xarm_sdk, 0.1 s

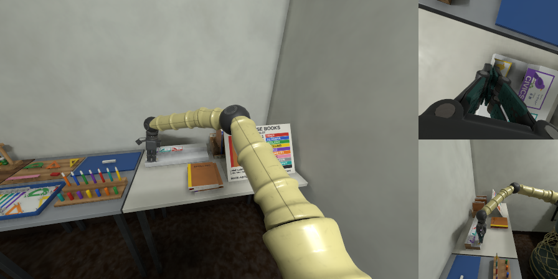R 967 -99 68, 9 17 -98, 94 -33 3, 0. Base. Head -29 28. Camera 130 -45 606, 77 -43 -47, -48 -88 0
arm.set_servo_cartesian([967.4, -99.3, 67.9, 178.0, -11.0, 71.0])
arm.set_gripper_position(2)
base.move(0.0, 0.0, 0.0)
head.move(-28.9, 28.1)

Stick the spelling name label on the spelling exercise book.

arm.set_servo_cartesian([968.2, -98.9, 97.5, 178.0, -8.4, 71.0])
arm.set_gripper_position(0)
